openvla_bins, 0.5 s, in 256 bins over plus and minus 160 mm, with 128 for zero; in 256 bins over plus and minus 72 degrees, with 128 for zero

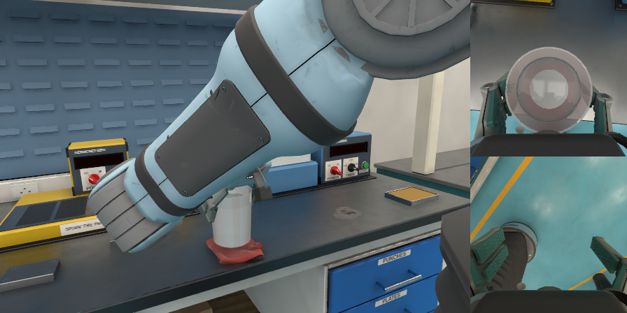R 839 56 433, 4 98 21, 93 4 -37, 120. L -11 104 640, -24 71 66, 88 -13 46, 85. Camera 339, -4 -98 -21

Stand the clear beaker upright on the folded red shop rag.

128 128 128 128 128 128 255 129 143 125 128 128 128 161
